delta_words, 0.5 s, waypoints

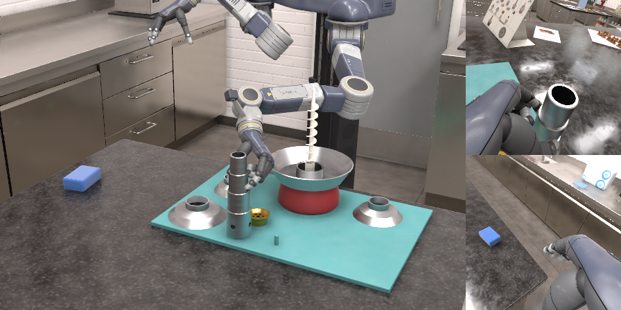R -190 442 1950, 3 91 -42, -100 0 -7, 96, tips 15 -12 123, 21 106 124, 4 106 125, -13 107 122, -28 104 102. L 19 630 1326, -48 67 -57, -77 0 64, 23, tips 15 -19 124, 15 -71 125, 6 -43 72, -10 -40 64, -21 -39 58. Base. Camera 776, 0 39 92, 100 0 0

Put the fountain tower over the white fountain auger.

R away 1 L right 25 up 101 away 16 cw 3 close 15t504462487i506537485m500500495r500500495l501500496 B500500500
